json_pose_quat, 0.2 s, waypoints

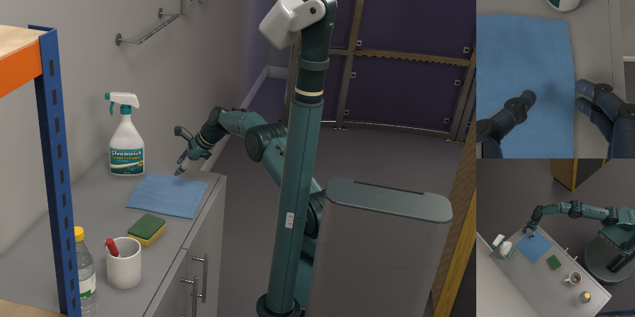R 495 551 860, 7 56 -82, 99 4 11, 34, tips 0 -25 122, 10 24 123, -10 24 123. Camera -889 95 1695, 86 17 -48, 24 -97 7
{"arm": {"position": [0.495, 0.551, 0.860], "rotation": [0.173, -0.650, -0.699, -0.241], "gripper": 0.034, "thumb": [0.000, -0.025, 0.122], "index": [0.010, 0.024, 0.123], "middle": [-0.010, 0.024, 0.123]}}

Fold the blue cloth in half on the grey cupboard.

{"arm": {"position": [0.501, 0.554, 0.835], "gripper": 0.035, "index": [0.010, 0.023, 0.123], "middle": [-0.010, 0.023, 0.123]}}
